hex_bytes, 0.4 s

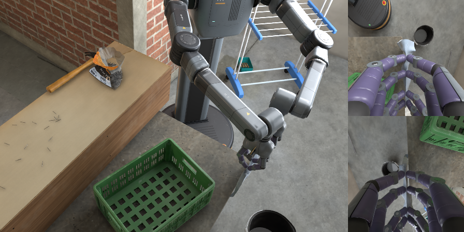R 385 1119 728, 0 100 0, -82 -1 57, 0, tips 22 -11 174, 22 9 174, -22 10 174, -22 -9 174. L 453 1118 828, 0 100 0, 82 0 -57, 0, tips 22 9 175, 22 -9 174, -22 -7 174, -22 7 174. Camera 1354, 5 76 65, 100 -7 0

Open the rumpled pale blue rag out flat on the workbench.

800800800800800800FFF8008008008008008008008008008008008007FF8047F5800800800FFF800800800800800800800800800800800800
